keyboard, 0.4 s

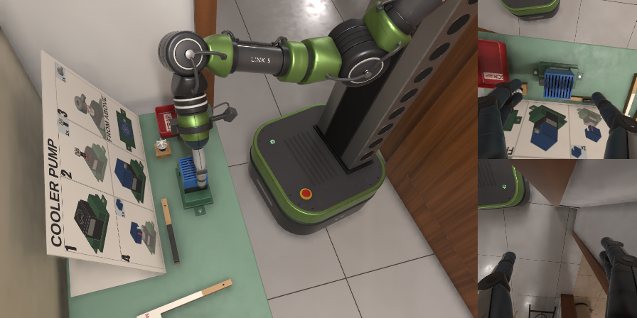R -123 910 960, 0 100 0, -89 0 -46, 126, tips 0 -75 146, 12 74 147, -12 74 147. L -39 707 422, 0 100 0, 27 0 -96, 108, tips 0 63 146, 12 -62 147, -12 -62 147. Camera 1624, 7 86 51, 100 -8 0

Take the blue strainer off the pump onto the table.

L> a4 f20 s2 e1 x14 thumb 0 -3 -1 index 0 3 -1 middle 0 3 -1
